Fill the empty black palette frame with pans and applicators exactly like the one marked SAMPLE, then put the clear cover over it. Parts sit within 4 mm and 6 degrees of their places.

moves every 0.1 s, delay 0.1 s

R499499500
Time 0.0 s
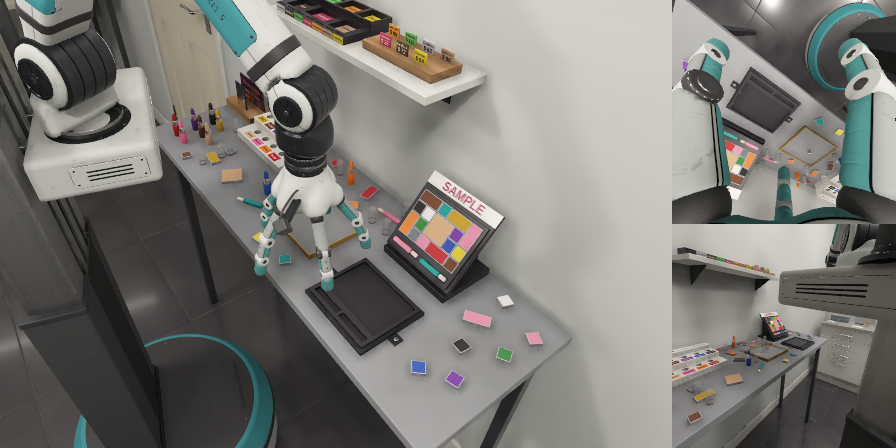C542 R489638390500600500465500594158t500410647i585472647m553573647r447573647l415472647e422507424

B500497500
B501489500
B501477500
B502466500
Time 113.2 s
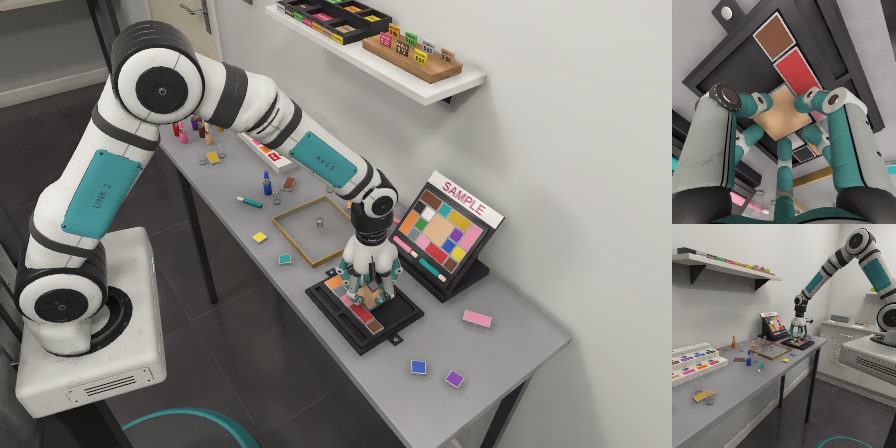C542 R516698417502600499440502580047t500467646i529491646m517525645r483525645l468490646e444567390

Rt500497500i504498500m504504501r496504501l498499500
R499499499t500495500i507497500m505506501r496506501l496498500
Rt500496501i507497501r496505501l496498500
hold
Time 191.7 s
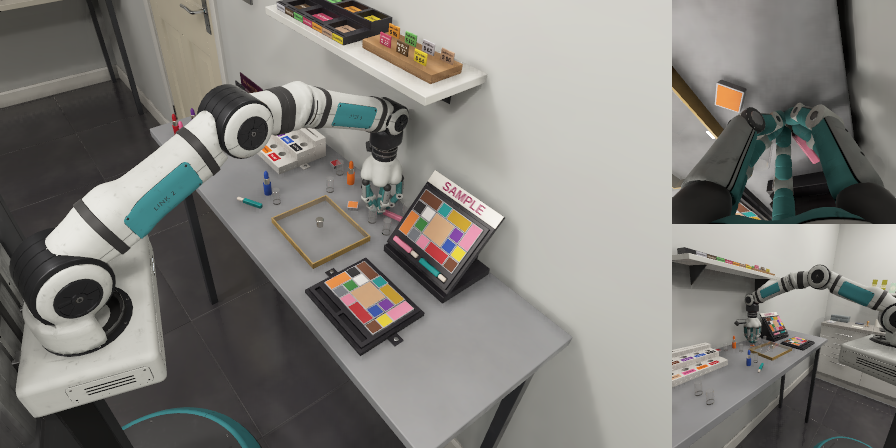C542 R525703490496600497578501437009t500492646i511497646m512512645r492510648l491498647e457606427

R499501498
hold
hold
R497501502500501500500
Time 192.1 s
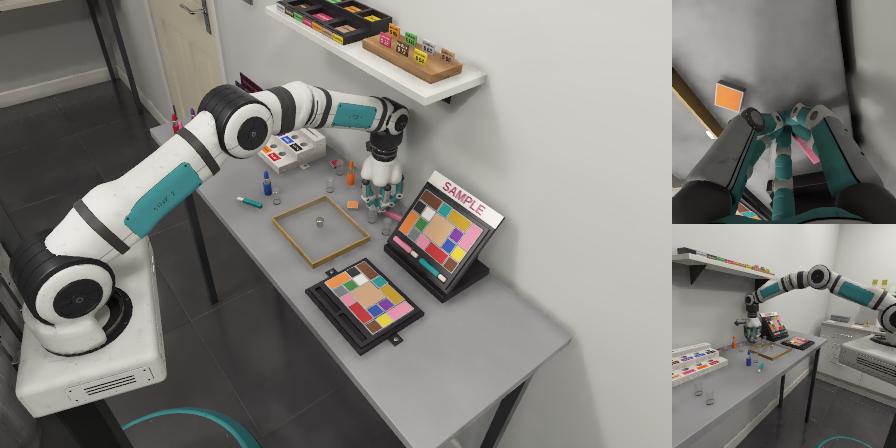C542 R525703490496600497578501437009t500492646i511497646m512511645r492510648l491498647e457606427

R495500505500503500500
R494500508500504500500i492502496
R495500509500503500500
R495500509500503500500
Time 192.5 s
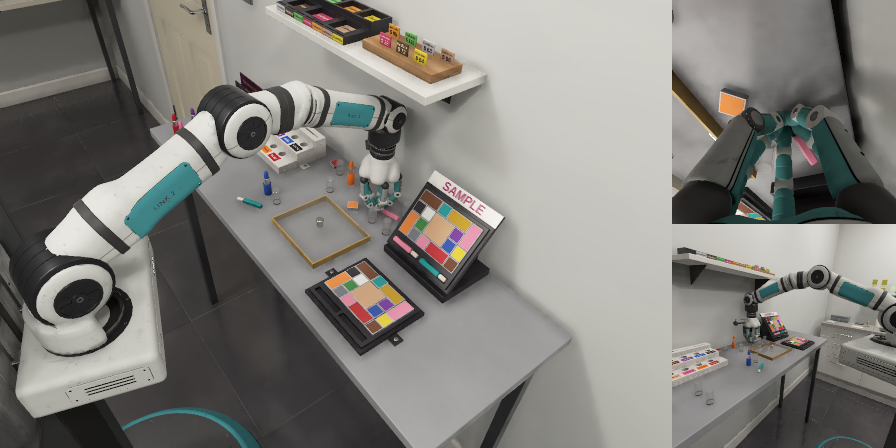C542 R524702493496600497575501434009t500492646i511498646m512512645r493510648l491498647e456607428

R496500508500503500500
R496500508500504500500
R496500507
R496501505500502500500
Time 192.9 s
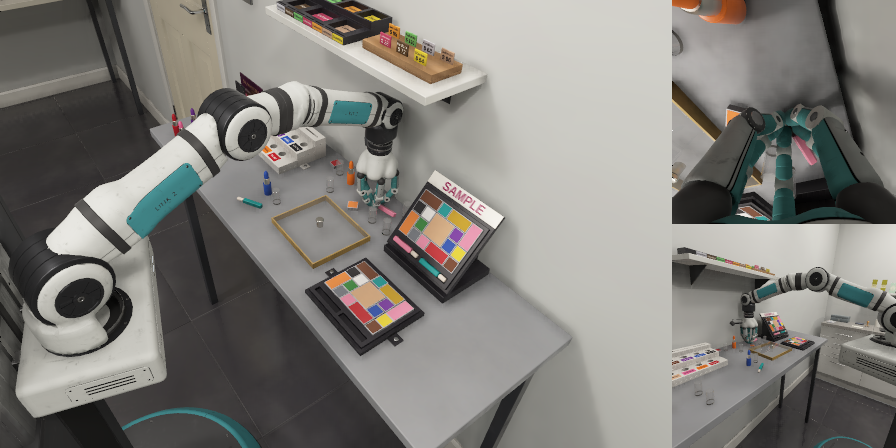C542 R523702497496600496572500430009t500492646i511498646m512512645r493510648l491498647e456610430

Rr507491494
Rt500500499i497500498m496500499r504495496l505500497
R499501499t500492500i504497500m499503500r498502498l495497498
Rt500487500i509496500m501505501r495507498l489495499
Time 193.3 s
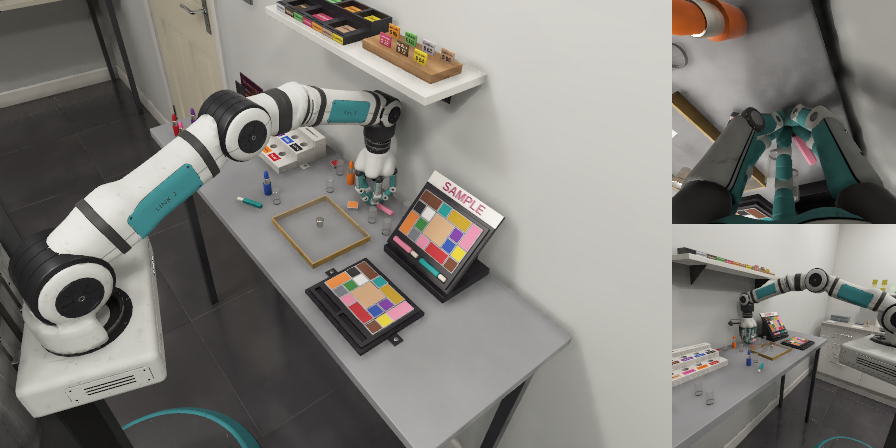C542 R522702498497600496571500429010t500491646i511497646m512512645r493510648l491498647e456610431

Rt500488501i509496501m501506502r494508499l489496500
Rm501506502r495508500
Rm501505502r497504501
Rm500502501r499501501
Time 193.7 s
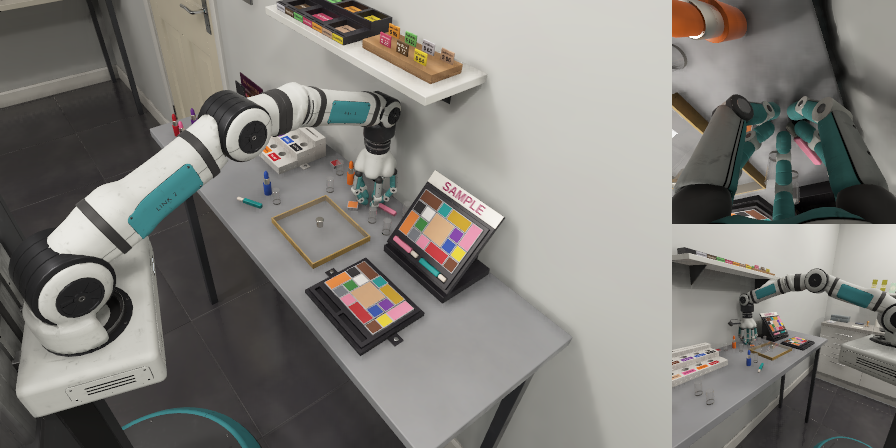C542 R522703498496600496571500429028t500478647i520493647m513518647r487517646l480494647e456610431

Ri501500500m500499500
R499495499
R499490499r501500500
R500483499
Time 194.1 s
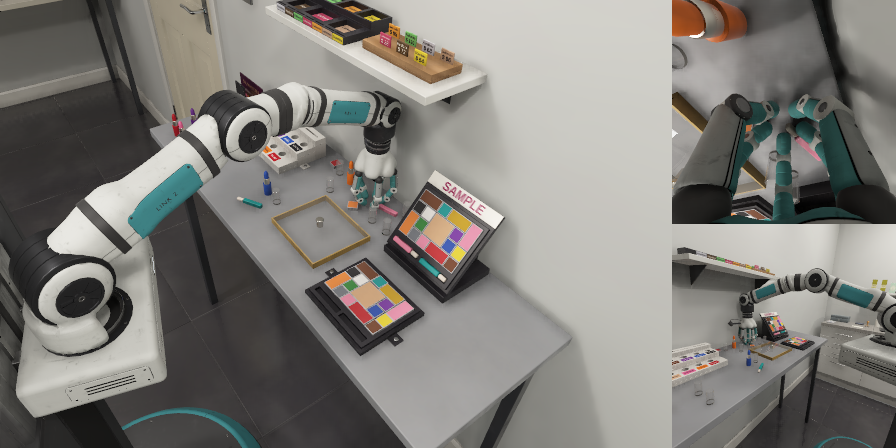C542 R522702498496600496571500429028t500478647i521493647m513518647r487518647l479493647e455609430

R500479499t500499500i501500500m501501500r500501500l499500500
R499480499500497500500t500496500i504499500m502504500r497503500l496499500
R499485499501494500500
R500491500501490500500m502503500
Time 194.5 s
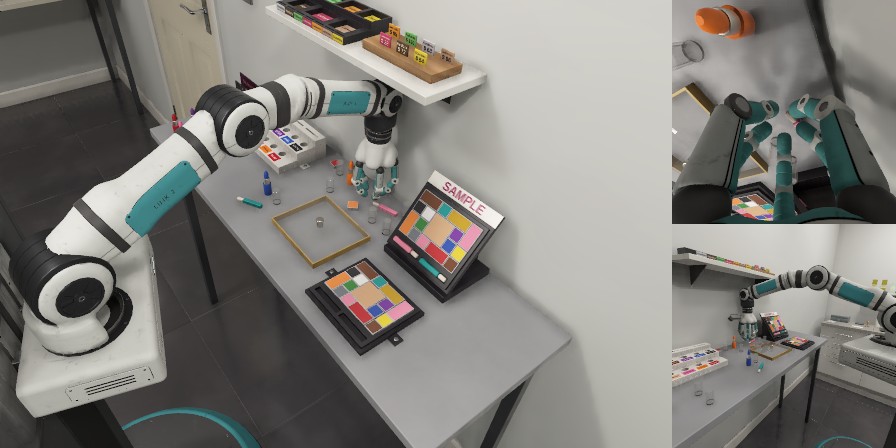C542 R522694498496600497573500432032t500476647i523493647m514519647r486519647l477493647e455606430

R501495500502486499500
R503500497502484498500r500501500
R506502492502484498500
R512498485502481499500
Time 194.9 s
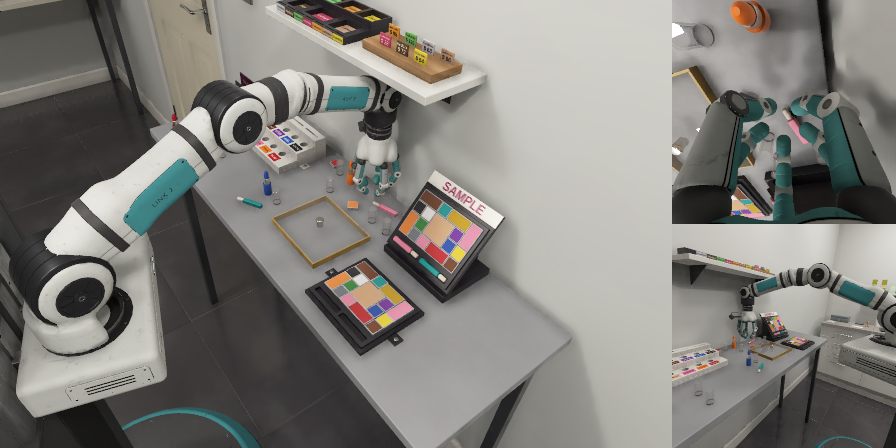C542 R523693498499600498586500449037t500474647i525492647m515521647r484521647l475492647e455604428

R517491479501477499500
R519489477501478499500
R516493480501482500500
R511501487500488500500
